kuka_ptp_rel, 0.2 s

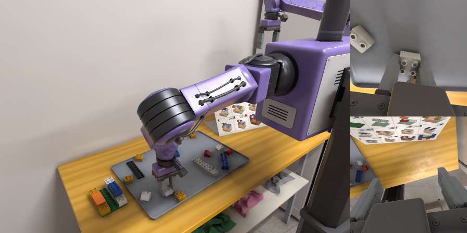R joints 127 54 75 93 65 131 172, 496 -277 474, 0 0 -100, 0 -100 0, 94. L joints 91 104 42 122 -103 -61 47, 256 429 30, -1 0 -100, 2 -100 0, 31. Torso joints 844. Base. Camera -330 700 640, 80 -42 -43, -47 -88 -2

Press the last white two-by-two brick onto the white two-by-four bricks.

R: PTP_REL {A1 -0.08, A2 -0.22, A3 0.01, A4 -0.19, A5 0.02, A6 -0.03, A7 0.03}
L: PTP_REL {A1 0.80, A2 4.73, A3 5.87, A4 -2.08, A5 7.84, A6 -5.19, A7 -6.53}
L: GRIP(0.1)
